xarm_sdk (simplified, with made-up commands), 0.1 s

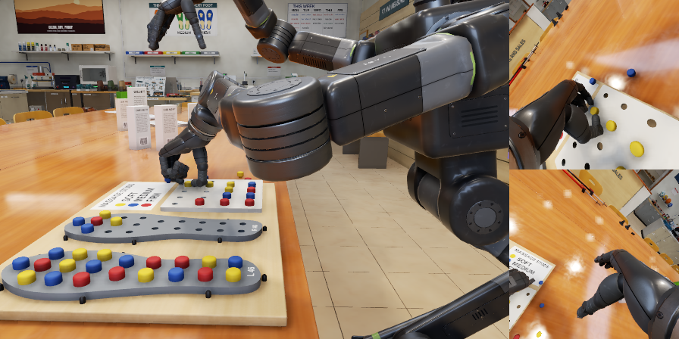R 582 -118 323, 0 0 -100, 100 0 0, 96, tips 15 -12 123, 21 106 124, 4 106 125, -13 107 122, -28 104 102. L 535 27 17, 0 0 -100, -90 44 0, 11, tips 17 -29 106, 17 -66 107, 6 -43 74, -10 -40 66, -21 -39 59. Camera 346 770 230, 6 -97 -22, -100 -6 1
right.set_servo_cartesian([582.4, -118.4, 322.7, -179.9, 0.0, 90.0])
right.set_gripper_position(850)
right.move_thumb(14.9, -11.9, 123.1)
right.move_index(21.1, 105.6, 124.2)
right.move_middle(3.9, 106.2, 125.3)
right.move_ring(-12.6, 106.7, 121.6)
right.move_little(-28.2, 104.3, 102.2)
left.set_servo_cartesian([534.9, 26.7, 17.0, 179.9, 0.1, -116.2])
left.set_gripper_position(97)
left.move_thumb(17.2, -28.6, 106.2)
left.move_index(17.4, -65.8, 107.3)
left.move_middle(6.5, -43.4, 74.2)
left.move_ring(-10.1, -40.4, 65.9)
left.move_little(-21.3, -39.4, 59.5)

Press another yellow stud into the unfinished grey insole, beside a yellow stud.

right.set_servo_cartesian([582.5, -118.3, 322.7, -179.9, 0.1, 90.0])
left.set_servo_cartesian([533.8, 26.5, 17.9, 179.9, 0.0, -116.2])
left.set_gripper_position(46)
left.move_thumb(17.1, -33.6, 106.2)
left.move_index(17.4, -61.8, 107.3)
left.move_middle(6.4, -43.9, 73.5)
left.move_ring(-10.1, -40.5, 65.6)
left.move_little(-21.2, -39.4, 59.5)
